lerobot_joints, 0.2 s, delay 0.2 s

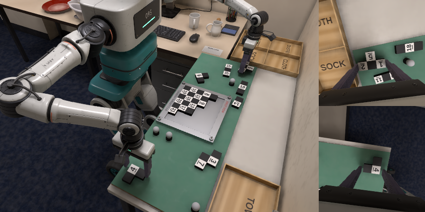R joints 59 92 -75 118 -96 76 117, 327 -437 47, -1 0 -100, -100 1 1, 77. L joints 85 51 -95 78 -92 80 23, 531 352 51, 0 0 -100, -7 -100 0, 100. Torso joints 357. Base. Camera 586 -760 788, -32 62 -72, 89 45 -1
{"right_j1.pos": 59.2, "right_j2.pos": 91.9, "right_j3.pos": -74.8, "right_j4.pos": 117.8, "right_j5.pos": -96.1, "right_j6.pos": 76.0, "right_j7.pos": 117.2, "right_grip.pos": 61, "left_j1.pos": 84.7, "left_j2.pos": 50.9, "left_j3.pos": -95.1, "left_j4.pos": 78.0, "left_j5.pos": -91.5, "left_j6.pos": 80.4, "left_j7.pos": 23.4, "left_grip.pos": 78, "t1.pos": 357.4, "forward.pos": 0.0, "left.pos": 0.0, "turn_left.pos": 0.0}

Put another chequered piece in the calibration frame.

{"right_j1.pos": 59.2, "right_j2.pos": 91.9, "right_j3.pos": -74.8, "right_j4.pos": 117.7, "right_j5.pos": -96.1, "right_j6.pos": 75.9, "right_j7.pos": 117.2, "right_grip.pos": 61, "left_j1.pos": 86.9, "left_j2.pos": 50.8, "left_j3.pos": -94.1, "left_j4.pos": 79.4, "left_j5.pos": -90.4, "left_j6.pos": 83.6, "left_j7.pos": 20.1, "left_grip.pos": 74, "t1.pos": 357.4, "forward.pos": -0.1, "left.pos": 0.0, "turn_left.pos": 0.0}
